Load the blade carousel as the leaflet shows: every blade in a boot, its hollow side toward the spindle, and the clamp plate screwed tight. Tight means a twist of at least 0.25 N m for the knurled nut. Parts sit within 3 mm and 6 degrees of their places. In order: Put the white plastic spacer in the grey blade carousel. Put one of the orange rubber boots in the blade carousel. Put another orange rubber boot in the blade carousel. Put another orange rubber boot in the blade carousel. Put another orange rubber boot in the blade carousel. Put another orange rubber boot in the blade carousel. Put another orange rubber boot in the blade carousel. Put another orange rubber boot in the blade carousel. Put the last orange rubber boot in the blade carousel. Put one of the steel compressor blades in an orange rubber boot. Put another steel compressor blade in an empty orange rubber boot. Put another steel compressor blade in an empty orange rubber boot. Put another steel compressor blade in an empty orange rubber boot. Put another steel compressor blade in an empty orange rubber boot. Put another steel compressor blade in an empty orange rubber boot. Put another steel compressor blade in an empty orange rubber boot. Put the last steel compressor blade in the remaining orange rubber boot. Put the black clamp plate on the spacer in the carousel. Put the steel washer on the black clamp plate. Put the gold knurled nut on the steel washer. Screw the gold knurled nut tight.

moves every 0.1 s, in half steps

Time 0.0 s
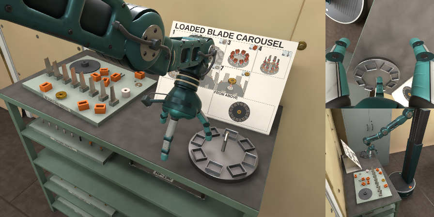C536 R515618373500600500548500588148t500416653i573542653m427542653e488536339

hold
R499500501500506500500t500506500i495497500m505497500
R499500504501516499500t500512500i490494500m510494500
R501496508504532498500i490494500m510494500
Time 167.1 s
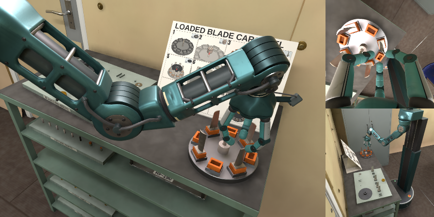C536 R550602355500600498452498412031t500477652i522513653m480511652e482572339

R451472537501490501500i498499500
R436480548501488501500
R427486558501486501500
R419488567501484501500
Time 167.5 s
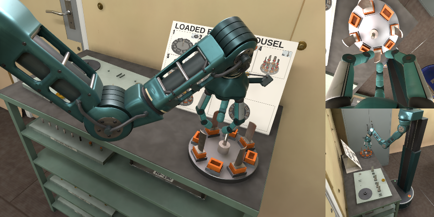C536 R538598365500600498459498409030t500476652i520512653m480511652e476577343

R413488575503482500500
R404490578503480500500
R397492577501480501500
R394498577501478501500
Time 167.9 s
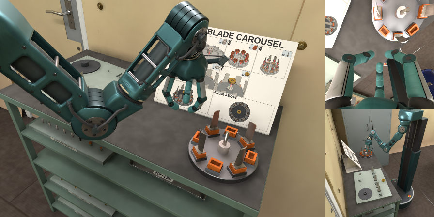C536 R514596383501600500475500403030t500476652i520512652m480511652e465583350

R397502577501478501500
R400506580501476501500
R403508580501476501500
R401510578501476501500
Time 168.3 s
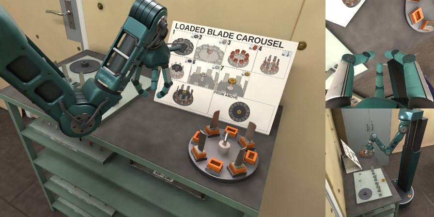C536 R495597398501600500490501400030t500476652i520512652m480511652e454587356

R397512577500476503500
R400514574500476503500
R408516568501478501500
R416518562501480501500
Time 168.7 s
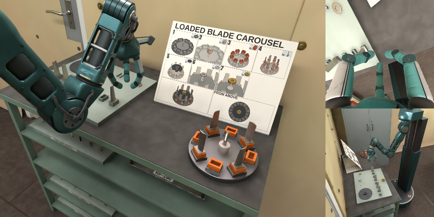C536 R472600415501600500510500400030t500476652i520512652m480511652e444589361

R425514554501484501500
R438510546501486501500
R453512536500488500500
R469512523500492500500
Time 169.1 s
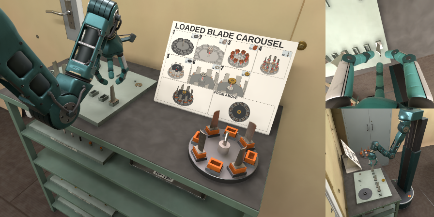C536 R460603424501600500519500402030t500476652i520512652m480511652e439589364

R485506511
R496502502501498501500
hold
hold
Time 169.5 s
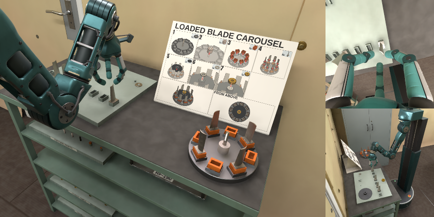C536 R458604425500600500521500402030t500476652i520512652m480511652e438589364

R501508499
R503518497499502501500
R503526497
R504528498500502500500
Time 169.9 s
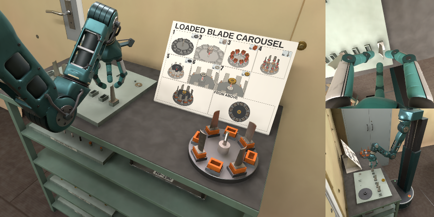C536 R458608425499600500520500402030t500476652i520512652m480511652e437590362

R503524497
R501516499
R499508499
R500502500
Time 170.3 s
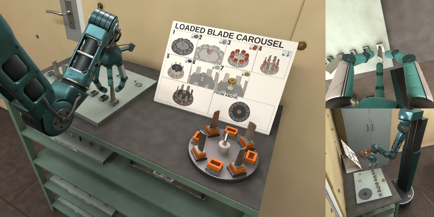C536 R459611424500600500519500402030t500476652i520512652m480511652e436591360

R500500500
hold
Rt500503500i498499500m502499500
Rt500505500i496498500m504498500
Rt500505500i496498500
Rt500505500i496497500m504497500
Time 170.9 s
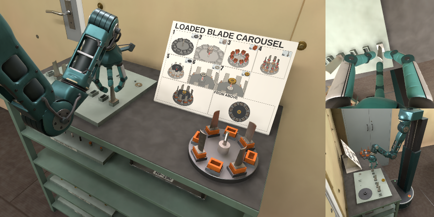C536 R459611424500600500519500402025t500480653i518511653m482510652e436591360

Rt500505500i496497500m504497500
Rt500505500i496497500m504497500
Rt500505500i495497500m505497500
Rt500505500i495497500m505497500
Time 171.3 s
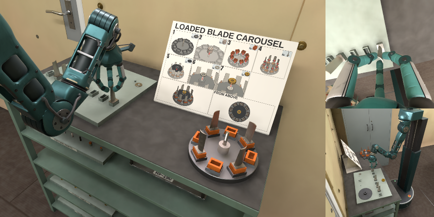C536 R459611424500600500519500402014t500486653i514508653m487508653e436591360

Rt500505500i495497500m505497500
Rt500501500i500500499m505497500
Rt500505498i493496496m506497497
Rt500514492i481489487m517490488
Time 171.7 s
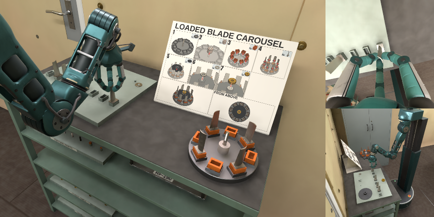C536 R459611424500600500519500402007t500488653i512507653m491505653e436591360

R500498500t500522486i470483478m526485479
R499492501t500523485i467481474m527485477
R500484503t500521486i468481474m525486479
R501476501
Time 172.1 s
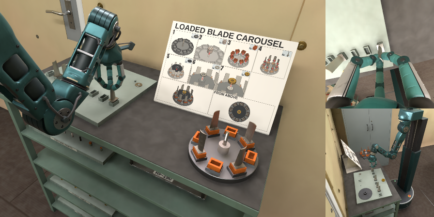C536 R459609424500600500519500402001t500493651i511506652m495503651e436591361

R504470498i469482475
R514468491501500499500t500520487m526485477
R526468480502502494500
R541470469502504491500
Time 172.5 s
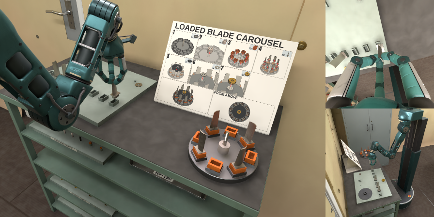C536 R462603423502600501519501402001t500493651i511506652m495503651e439590363

R554470463504504490500
R565470456506504487500
R573472450506504487500
R584474444505506486500
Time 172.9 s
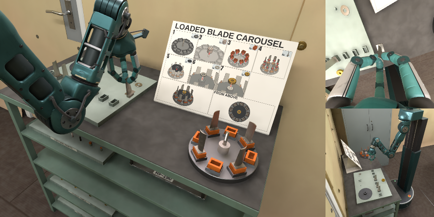C536 R475596413510599505516504401001t500493651i511506652m495503651e443589360

R591472442505508486500
R595472437506508487500
R601474434505506488500
R608478432504506490500t501519488i468483475
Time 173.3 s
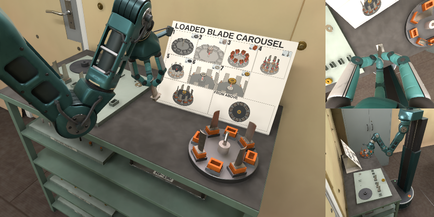C536 R496591400520598509511507401001t500493651i511506652m495503651e453588356

R613482432502508491500t501519488i468483475
R615486433501506493500t501519488i468483475
R614488438500504497500t501519487i468483474
R613492442497502500500t501519487i467483474
